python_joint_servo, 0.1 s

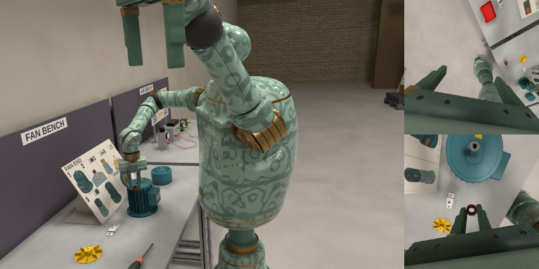R joints 89 63 -113 121 -129 81 -54, 359 -288 175, 2 1 -100, -100 -4 -2, 23. L joints 150 6 97 46 -37 164 63, 337 510 718, 0 0 -100, 33 -94 0, 110. Torso joints 453. Base. Camera 397 959 732, -25 -93 -28, -96 28 -5
right.servo_j([1.559, 1.106, -1.965, 2.112, -2.250, 1.410, -0.945])
right.gripper.move(0.023)
left.servo_j([2.613, 0.103, 1.690, 0.801, -0.645, 2.861, 1.099])
left.gripper.move(0.110)
torso.move(0.453)
base.move(0.000, 0.000, 0.000)

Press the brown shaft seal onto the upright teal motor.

right.servo_j([1.625, 1.301, -1.958, 2.192, -2.233, 1.488, -0.972])
right.gripper.move(0.022)
left.servo_j([2.613, 0.103, 1.689, 0.801, -0.644, 2.861, 1.099])
